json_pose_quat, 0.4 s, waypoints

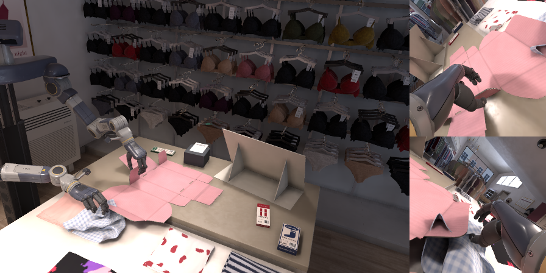R 706 -131 37, 59 -2 -81, 81 -2 59, 37, tips 15 21 125, 24 73 125, 6 73 125, -10 40 66, -21 39 60. L 650 152 70, 0 0 -100, -100 3 0, 41, tips 15 -19 124, 24 -75 125, 7 -75 126, -10 -40 66, -21 -39 60. Base. Camera 1460 -783 820, -40 82 -41, 88 46 7
{"right": {"position": [0.706, -0.131, 0.037], "rotation": [0.224, 0.680, 0.664, 0.216], "gripper": 0.037, "thumb": [0.015, 0.021, 0.125], "index": [0.024, 0.073, 0.125], "middle": [0.006, 0.073, 0.125], "ring": [-0.010, 0.040, 0.066], "little": [-0.021, 0.039, 0.060]}, "left": {"position": [0.650, 0.152, 0.070], "rotation": [0.001, 0.696, -0.718, 0.000], "gripper": 0.041, "thumb": [0.015, -0.019, 0.124], "index": [0.024, -0.075, 0.125], "middle": [0.007, -0.075, 0.126], "ring": [-0.010, -0.040, 0.066], "little": [-0.021, -0.039, 0.060]}, "base": [0.000, 0.000, 0.000]}

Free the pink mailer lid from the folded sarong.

{"right": {"position": [0.686, -0.135, 0.054], "rotation": [0.212, 0.682, 0.666, 0.216], "index": [0.024, 0.072, 0.126], "ring": [-0.010, 0.040, 0.065]}, "left": {"position": [0.640, 0.103, 0.117], "rotation": [-0.058, 0.603, -0.795, -0.025], "thumb": [0.016, -0.018, 0.124], "middle": [0.007, -0.075, 0.125]}}
